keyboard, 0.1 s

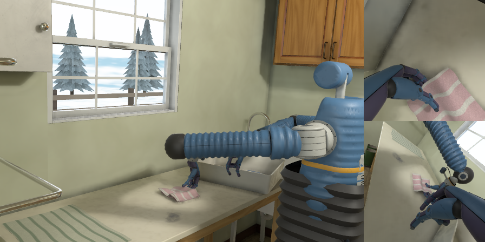R 319 573 1841, -8 100 -1, -100 -8 -4, 19, tips 17 17 144, 15 66 142, 7 36 77, -9 31 71. L 61 667 1849, -44 77 -47, -52 -64 -57, 46, tips 15 -12 144, 23 -71 142, 6 -75 142, -11 -72 137. Camera 703, 1 16 99, 100 -5 0

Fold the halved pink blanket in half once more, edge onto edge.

R> x1 L> d2 r1 w2 z2
